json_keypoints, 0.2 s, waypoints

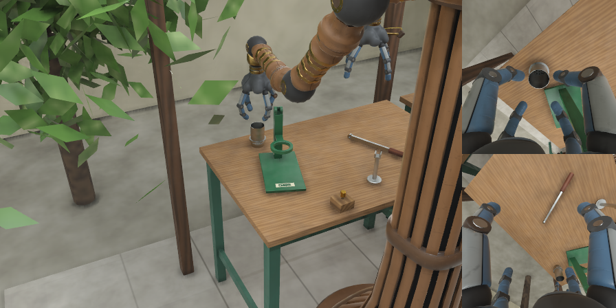R 582 -348 1098, 0 0 -100, 0 100 0, 195, tips 0 -110 179, 109 0 179, 0 109 179, -109 0 179. L 776 57 939, 0 0 -100, 0 -100 0, 86, tips 0 53 179, 53 0 179, 0 -53 179, -53 0 179. Base. Camera -689 1030 1854, 73 -42 -54, -52 -85 -4
{"right": {"points": [582.0, -348.5, 1218.0, 581.5, -456.0, 1097.8, 581.8, -240.6, 1098.2], "thumb": [0.0, -109.6, 178.9], "index": [109.4, -0.1, 179.0], "middle": [0.0, 109.4, 179.0], "ring": [-109.4, -0.1, 179.0]}, "left": {"points": [776.0, 56.9, 1058.9, 776.1, 4.1, 938.9, 776.0, 110.0, 939.0], "thumb": [0.0, 52.9, 178.6], "index": [52.7, 0.0, 178.8], "middle": [0.0, -52.7, 178.8], "ring": [-52.6, 0.0, 178.8]}, "base": [0.0, 0.0, 0.000]}

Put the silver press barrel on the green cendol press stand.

{"right": {"points": [582.0, -348.5, 1217.8, 581.6, -456.1, 1097.7, 581.9, -240.7, 1097.9]}, "left": {"points": [776.2, 56.3, 1040.9, 776.5, 7.7, 920.8, 776.4, 105.2, 920.9], "thumb": [0.0, 46.9, 177.6], "index": [43.7, 0.0, 176.8], "middle": [0.0, -43.7, 176.8], "ring": [-43.6, 0.0, 176.8]}}
